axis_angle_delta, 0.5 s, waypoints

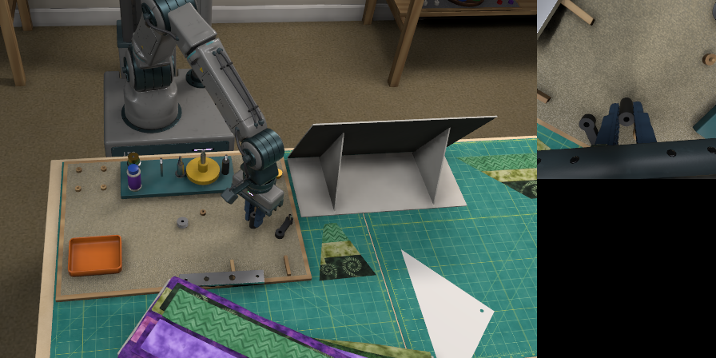R 531 209 45, 0 0 -100, -76 -65 0, 17. Base. Camera 1443 -17 1223, -65 18 -74, 16 98 9

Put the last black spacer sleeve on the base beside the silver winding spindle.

position: -10.9 -13.5 6.0; gripper: 0.9
base: 0.0 0.0 0.0
